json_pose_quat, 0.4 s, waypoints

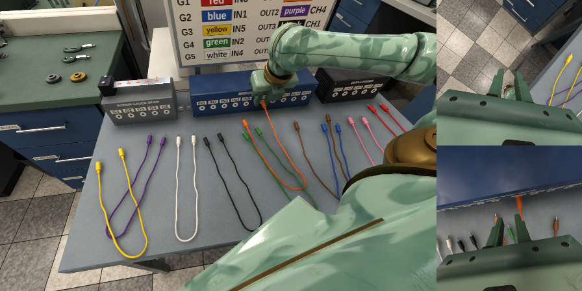R 437 -411 93, 32 -14 -94, -40 -92 0, 23. L 466 316 152, 34 1 -94, 1 -100 0, 23. Base. Head -35 53. Camera 139 -42 473, 49 -34 -80, -57 -82 0
{"right": {"position": [0.437, -0.411, 0.093], "rotation": [0.036, 0.964, -0.200, 0.174], "gripper": 0.023}, "left": {"position": [0.466, 0.316, 0.152], "rotation": [0.002, -0.985, -0.002, -0.170], "gripper": 0.023}, "base": [0.000, 0.000, 0.000], "head": [-0.604, 0.929]}

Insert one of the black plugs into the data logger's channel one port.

{"right": {"position": [0.429, -0.259, 0.079], "rotation": [0.024, 0.977, -0.121, 0.173]}}
